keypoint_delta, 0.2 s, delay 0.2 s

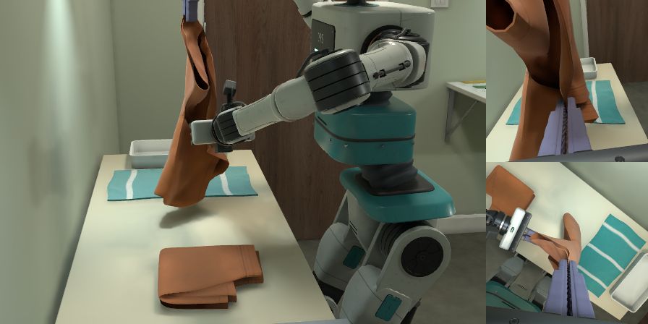R -116 110 1405, -3 100 -1, -57 -1 82, 2. L -79 384 1388, -25 35 90, 97 1 26, 4. Base. Camera 1344, 0 30 95, 100 0 0

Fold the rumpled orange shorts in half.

R502500506491499502504499498 L499495486509507498500508497 B500500500
